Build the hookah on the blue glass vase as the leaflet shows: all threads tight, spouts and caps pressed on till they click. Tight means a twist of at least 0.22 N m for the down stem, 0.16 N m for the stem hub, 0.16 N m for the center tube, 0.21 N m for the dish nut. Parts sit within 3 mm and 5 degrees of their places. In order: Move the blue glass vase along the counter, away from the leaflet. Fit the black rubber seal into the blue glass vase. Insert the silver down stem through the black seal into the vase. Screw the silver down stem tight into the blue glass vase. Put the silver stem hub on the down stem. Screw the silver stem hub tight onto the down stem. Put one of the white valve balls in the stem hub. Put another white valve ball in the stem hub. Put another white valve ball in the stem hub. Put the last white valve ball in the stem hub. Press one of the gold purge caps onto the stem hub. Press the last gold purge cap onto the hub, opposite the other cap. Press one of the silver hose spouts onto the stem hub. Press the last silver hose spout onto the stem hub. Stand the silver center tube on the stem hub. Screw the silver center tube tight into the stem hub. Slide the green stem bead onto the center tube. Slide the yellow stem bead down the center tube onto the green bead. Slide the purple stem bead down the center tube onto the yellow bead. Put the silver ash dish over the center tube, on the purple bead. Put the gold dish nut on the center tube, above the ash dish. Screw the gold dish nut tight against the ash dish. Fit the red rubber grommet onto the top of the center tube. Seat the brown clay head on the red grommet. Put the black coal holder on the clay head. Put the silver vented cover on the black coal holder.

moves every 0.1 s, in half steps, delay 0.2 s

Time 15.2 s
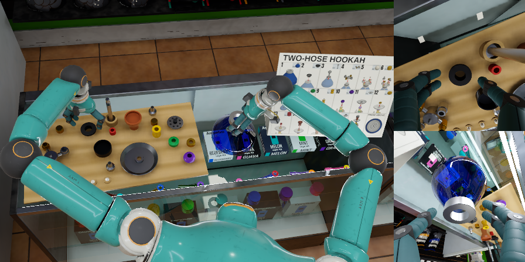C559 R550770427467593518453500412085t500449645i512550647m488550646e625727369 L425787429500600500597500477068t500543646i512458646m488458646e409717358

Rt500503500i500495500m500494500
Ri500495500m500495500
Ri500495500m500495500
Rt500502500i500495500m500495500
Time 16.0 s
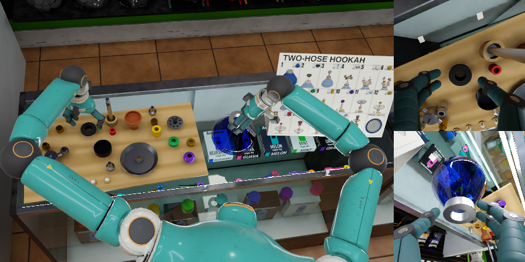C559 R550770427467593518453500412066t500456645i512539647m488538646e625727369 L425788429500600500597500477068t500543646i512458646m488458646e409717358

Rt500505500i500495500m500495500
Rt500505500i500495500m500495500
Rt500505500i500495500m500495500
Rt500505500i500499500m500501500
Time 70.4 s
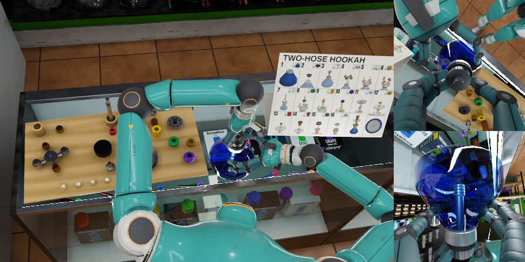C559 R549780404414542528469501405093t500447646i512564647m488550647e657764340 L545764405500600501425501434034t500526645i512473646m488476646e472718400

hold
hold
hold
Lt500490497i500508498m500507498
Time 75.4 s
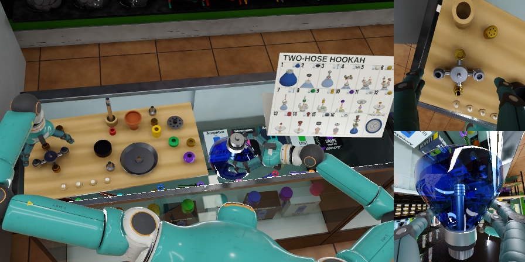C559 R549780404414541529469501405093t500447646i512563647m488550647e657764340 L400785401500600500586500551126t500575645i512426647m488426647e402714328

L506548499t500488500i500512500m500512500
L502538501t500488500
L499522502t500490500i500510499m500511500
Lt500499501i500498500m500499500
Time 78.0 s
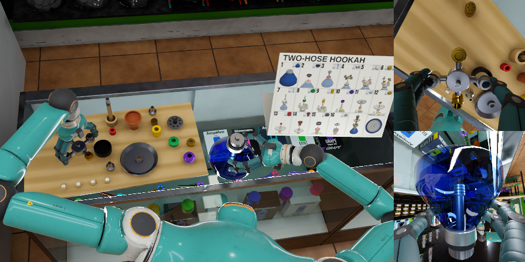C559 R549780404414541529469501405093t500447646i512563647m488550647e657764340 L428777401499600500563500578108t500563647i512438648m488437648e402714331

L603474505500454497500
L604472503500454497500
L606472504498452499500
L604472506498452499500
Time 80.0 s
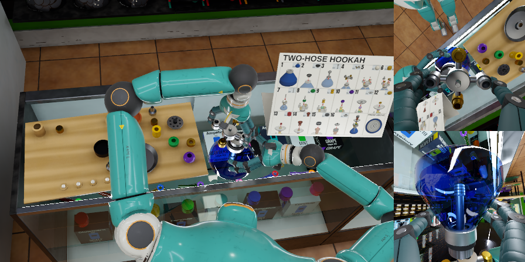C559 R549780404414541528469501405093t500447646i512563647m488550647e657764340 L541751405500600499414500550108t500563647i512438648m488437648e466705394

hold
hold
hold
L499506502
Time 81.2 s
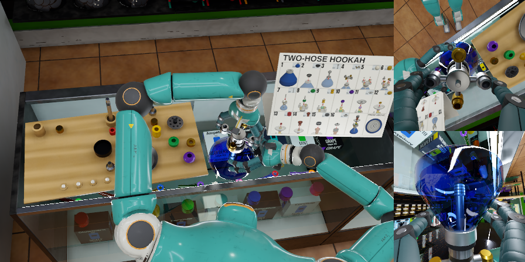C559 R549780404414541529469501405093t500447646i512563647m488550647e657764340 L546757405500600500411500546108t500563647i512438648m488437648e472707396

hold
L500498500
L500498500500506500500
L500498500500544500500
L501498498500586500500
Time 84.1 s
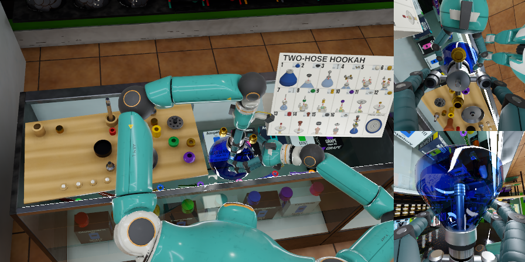C559 R549780404413541528469501405092t500447646i512563647m488550647e657764340 L545757404500600500464500407108t500563647i512438648m488438648e473715399

L502500501502608501500t500494501i500505501m500505501
L502500501500602500500t500501500i500499500m500499500e502512504
L500500500500564500500t500502500i500498500m500498500
Lt500503500i500497500m500497500
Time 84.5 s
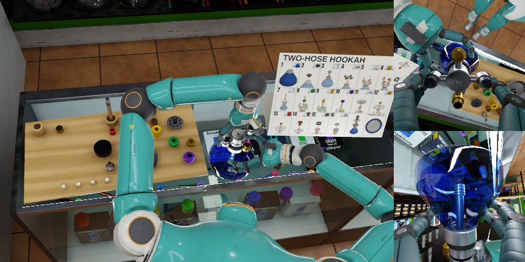C559 R549780404413541528469501405092t500447646i512563647m488550647e657764340 L545757405500600500408500462108t500564647i512438648m488437648e474719401

Lt500503500i500496500m500497500
L500500500500494500500t500506501i500492500m500494501
L500502500500456500500t500507500i500493500m500493500
L499502502500416500500t500506499i500495499
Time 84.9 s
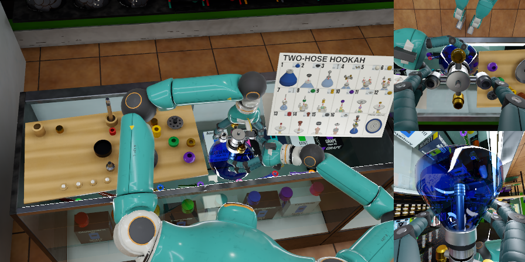C559 R549780404413541528469501405092t500447646i512563647m488550647e657764340 L545757405500600500401500489116t500567646i512435648m488433647e474719401

L499500502500400500500i500498499e492470491
L500500500500396500500e490458487
L500498500501394498500
L502500501500396497500i500499500
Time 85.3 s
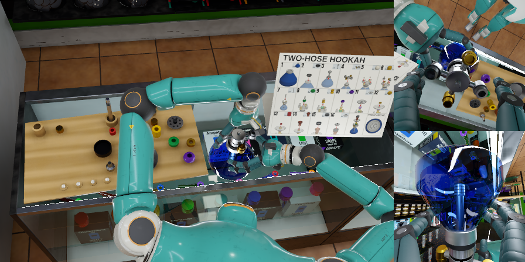C559 R549780404413541528469501405092t500447646i512563647m488550647e657764340 L545758404500600500419500442126t500574646i512428647m488426647e474716400

L502500501498396499500e498478490
L502502501498394499500
L502500501500396500500
L502502501500396500500
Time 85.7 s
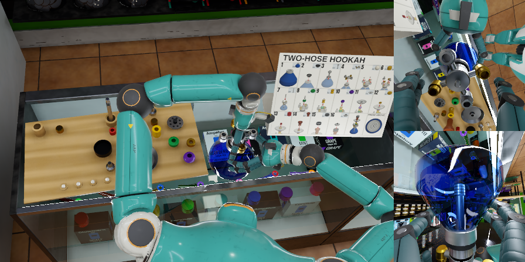C559 R549780404413541528469501405092t500447646i512563647m488550647e657764340 L546758404500600500484500401126t500575646i512426647m488426647e473710398

L502498501500396500500e500476490
L502500501498396499500
L502500501500394500500
L503500503500394500500
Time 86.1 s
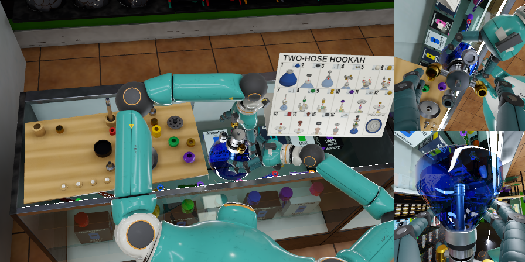C559 R549780404413541528469501405092t500447646i512563647m488550647e657764340 L546757404500600500558500419126t500575646i512426647m488426647e473706396

L503500503500396500500
L502500504501396498500
L500500503500396500500
L500500503498396499500
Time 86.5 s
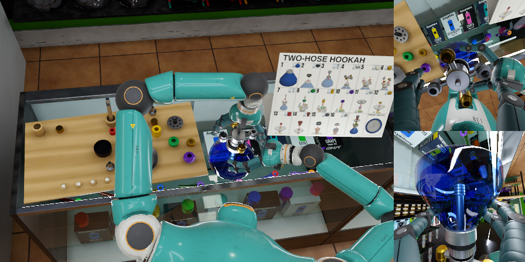C559 R549780404413541528469501405092t500447646i512563647m488550647e657764340 L546757404500600500599500484126t500575646i512426647m488426647e473702394

L499500504498396499500
L497500503500394500500
L499502504500394500500e503474484
L500502503500396500500
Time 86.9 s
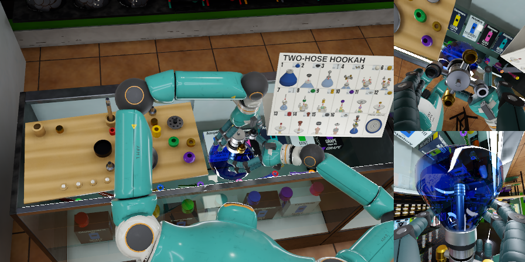C559 R549780404413541528469501405092t500447646i512563647m488550647e657764340 L546757405500600500581500558126t500575646i512426647m488426647e473698392

L499500502500396500500
L499500502500404500500
L497500503500440500500
L500500503500478500500
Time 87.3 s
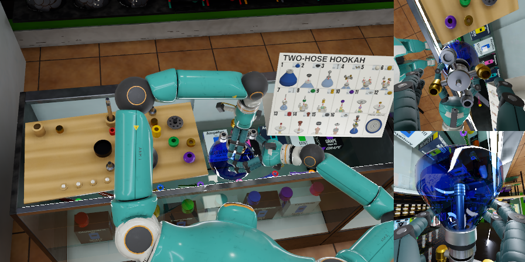C559 R549780404413541528469501405092t500447646i512563647m488550647e657764340 L546757405500600500516500599126t500575646i512426647m488426647e474693389

hold
hold
L499502502500496500500t500496500i500504500m500504500
L499502502500492500500t500488500i500512500m500512500
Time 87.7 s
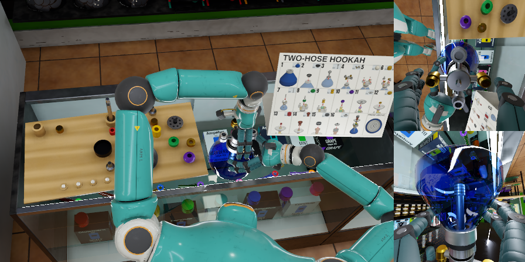C559 R549780404413541528469501405092t500447646i512563647m488550647e657764340 L546757405500600500488500599126t500575646i512426647m488426647e475691387

L499500502500494500500
L500500500500504500500t500490499i500510499m500509499
L502502501500542500500t500498501i500499500m500499500
L502502501500582500500t500492503i500506502m500505502
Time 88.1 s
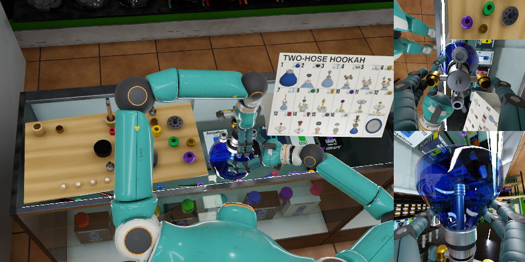C559 R549780404413541528469501405092t500447646i512563647m488550647e657764340 L546757405500600500485500599112t500565646i512436647m488436648e474691387

L500500500500602500500t500481504i500513503m500514503e494520513
L500500500500604500500t500476503i500519503m500520503
L500502500499604502500m500520502
L496502502500604503500t500478499i500514500m500525501
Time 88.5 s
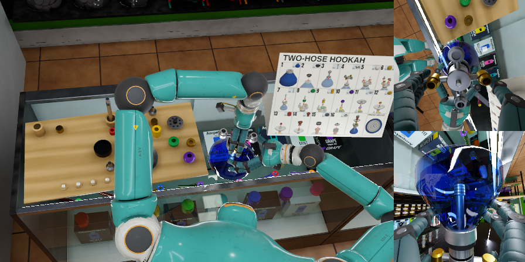C559 R549780404413541528469501405092t500447646i512563647m488550647e657764340 L546757405500600500535500594104t500561648i512442648m488437648e474694389

L495502506502604501500t500482498i500513499m500521500e495520512
L498502512501604498500t500488497i500513498m500520500e495518509
L504500511501604498500t500497498i500510498m500517499
L508500509501604498500t500505499i500505498m500513499
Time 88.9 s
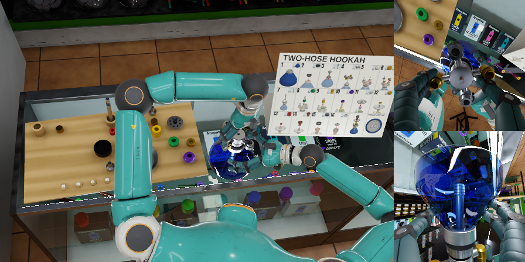C559 R549780404414541529469501405092t500447646i512563647m488549647e657764340 L546758403499600500591501542073t500539648i512452649m488444648e473699392

L509500505501604498500t500509500i500501499m500509500
L510498503500604497500t500512500i500498499m500507500
L510500503498604499500t500514500i500497500m500505500
L512500502500606500500t500514499i500497499m500505500e505516509
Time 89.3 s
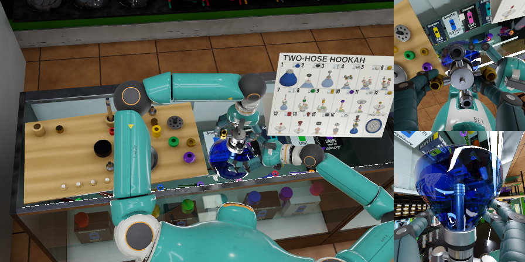C559 R549780404414541529469501405092t500447646i512563647m488549647e657764340 L545758404499600500594501466071t500537646i512453647m488444647e472704395

L510500500501606498500t500513500i500497500m500505501e505512507
L508498499501606498500i500498500m500505501
L508496499501606498500t500506500i500498500
L507498498500604500500t500503499
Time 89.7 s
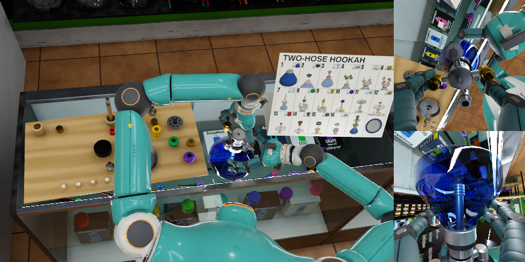C559 R549780404414541529469501405092t500447646i512563647m488549647e657764340 L545758404500600500543500410088t500550646i512449647m488440646e472709397

L507498498500604500500i500499500m500507501
L505498497500606500500e506514505
L505498497500606500500t500501500
L505498497500606500500m500506501
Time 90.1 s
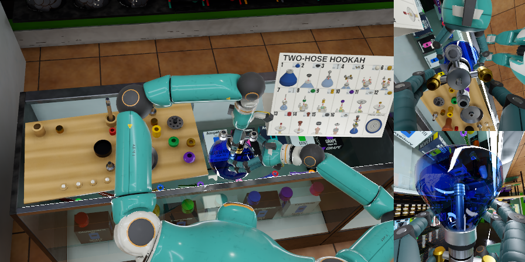C559 R549780404414541528469501405092t500447646i512563647m488549647e657764340 L545758405500600500467500406096t500556646i512446647m488438646e472713399

L504500495500606500500m500502500
L503500497500598500500i500499500m500499500
L503500497500562500500t500501500i500498500m500499500
L501500498t500502500i500496500m500498501
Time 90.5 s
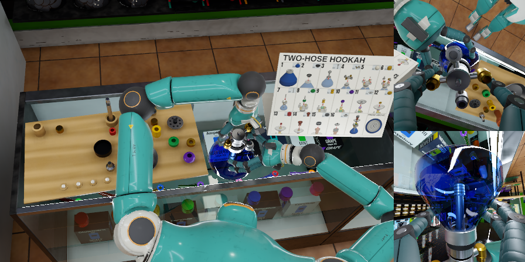C559 R549780404414541528469501405092t500447646i512563647m488549647e657764340 L545758405500600500410500457100t500558646i512446647m488436646e473717400

Lt500507500i500492500m500495500
L499500502500492500500t500515500i500488500m500493501
L499500502500456500500t500514500i500485500m500493501e495486496
L500502500500418500500i500488500
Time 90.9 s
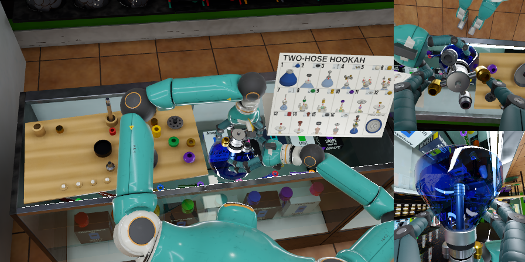C559 R549780404414541528469501405092t500447646i512563647m488549647e657764340 L545758405500600500401500483105t500560646i512442647m488433646e474719400

L500500500500400500500t500504500
L500500500498396499500i500498500
L500500500498394499500t500501500
L503500500500394500500e496476492
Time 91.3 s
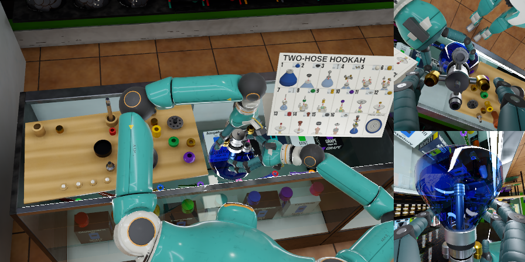C559 R549780404413541528469501405092t500447646i512563647m488549647e657764340 L545758404500600500422500437126t500574646i512426647m488425646e473716400

L503500500500396500500
L502500501500396500500
L500500503500396500500
L502500501498396499500
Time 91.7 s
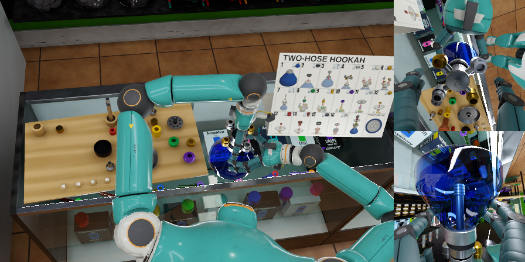C559 R549780404413541528469501405092t500447646i512563647m488549647e657764340 L546758404500600500490500400126t500575646i512426647m488426647e473711398

L502502501500394497500e498476490
L502500501500394500500
L502500501500396500500
L502500504500396500500
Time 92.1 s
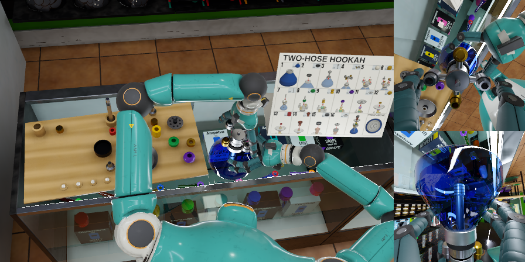C559 R549780404413541528469501405092t500447646i512563647m488549647e657764340 L546758404500600500564500423126t500575646i512426647m488426647e473707396

L502500504500396500500
L500500503498396499500e500476487
L500500503500396497500
L500500503500394500500
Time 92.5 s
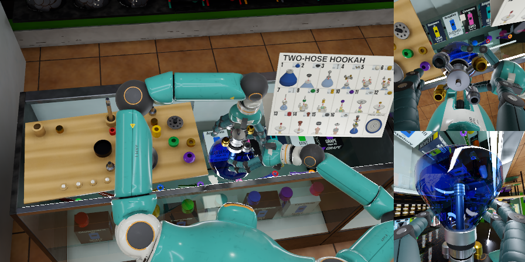C559 R549780404413541528469501405092t500447646i512563647m488549647e657764340 L546758404500600500600500490126t500575646i512426647m488426647e473703395

L500502503500394500500
L500500503500396500500
L497500503500396500500e503474484
L499500504498396499500
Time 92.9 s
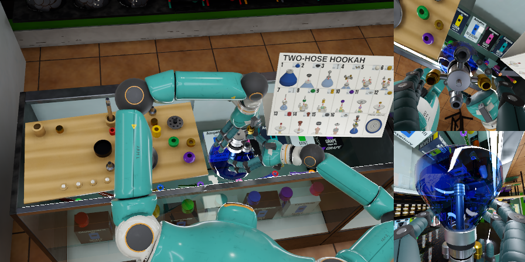C559 R549780404413541528469501405092t500447646i512563647m488549647e657764340 L547758405500600500577500564126t500575646i512426647m488426647e473698392

L497500503498396499500
L497502503500402500500
L499500502500440500500
L500500500500478500500
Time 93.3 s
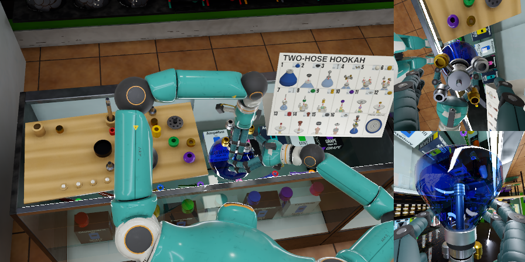C559 R549780404414541528469501405092t500447646i512563647m488549647e657764340 L546758405500600500509500600126t500575646i512426647m488426647e474693389

hold
L500502503
hold
hold
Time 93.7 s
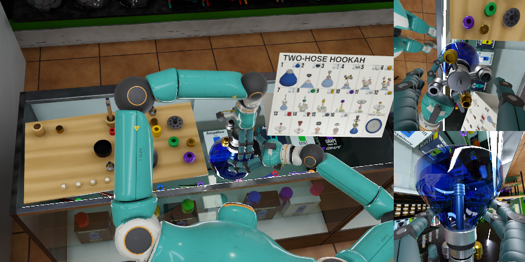C559 R549780404413541528469501405092t500447646i512563647m488549647e657764340 L546758405500600500482500598126t500575646i512426647m488426647e474691388

L499500502500462500500t500491500i500508500m500509500e502484488
L499500502498428499500t500488500i500512500m500512500
L500500500498446499500t500489499m500511499
L499502502500488500500t500491499i500509499m500509499
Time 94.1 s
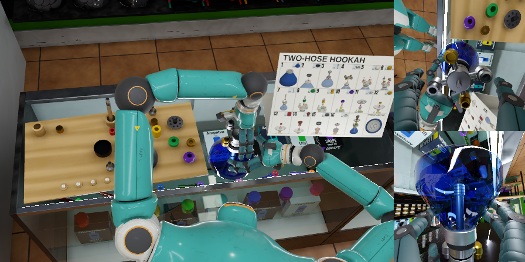C559 R549780404413541528469501405092t500447646i512563647m488549647e657764340 L546758405500600500471500596126t500573646i512428647m488428647e475690387

L499502502500540500500t500498502i500500501m500502502
L502500501500582500500t500487505i500507503m500511504
L502500501500602500500t500476505i500515504m500519505
L500502500500604500500t500475503i500517503m500521503
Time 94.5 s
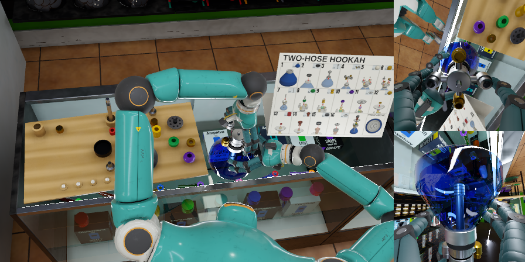C559 R549780404413541528469501405092t500447646i512563647m488549647e657764340 L546758405500600500461500592111t500565645i512438647m488436646e475690386

L501502498502604501500t500473501i500518501m500523502e497520513
L501504498502604501500
L501504498500604500500t500474501
L501502498500604500500
